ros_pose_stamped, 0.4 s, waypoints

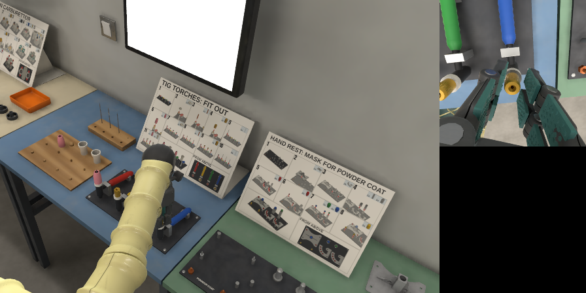R 564 -519 119, 1 -1 -100, -38 -92 0, 25. Base. Camera 21 -1010 1026, 66 39 -64, 57 -81 10
pose: {position: {x: 0.5644, y: -0.5187, z: 0.1194}, orientation: {x: 0.981, y: -0.196, z: 0.006, w: 0.002}}
gripper: {position: 0.0247}
base: {forward: 0.0000, left: 0.0000, turn_left: 0.000}

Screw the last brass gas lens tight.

pose: {position: {x: 0.5643, y: -0.5184, z: 0.1194}, orientation: {x: 0.981, y: -0.196, z: 0.007, w: 0.003}}
gripper: {position: 0.0000}
